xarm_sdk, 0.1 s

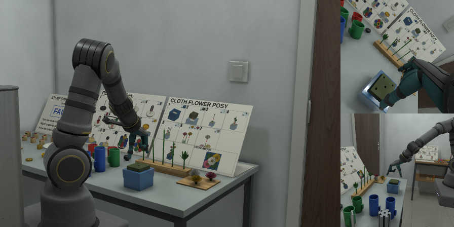R 482 144 122, 1 3 -100, 100 1 1, 59, tips 12 -10 103, 13 86 105, 5 37 63. Base. Camera -529 -756 491, 79 59 -16, 61 -80 2
arm.set_servo_cartesian([481.7, 144.4, 121.9, 179.3, -1.8, 90.4])
arm.set_gripper_position(618)
arm.move_thumb(12.4, -10.0, 103.4)
arm.move_index(12.8, 86.0, 104.8)
arm.move_middle(4.9, 36.6, 62.7)
base.move(0.0, 0.0, 0.0)

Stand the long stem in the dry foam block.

arm.set_servo_cartesian([490.9, 146.3, 137.4, 178.2, -1.6, 90.4])
arm.set_gripper_position(448)
arm.move_thumb(12.4, 1.9, 104.5)
arm.move_index(12.8, 74.9, 105.5)
arm.move_middle(5.1, 36.6, 63.2)
base.move(0.0, -0.1, 0.0)
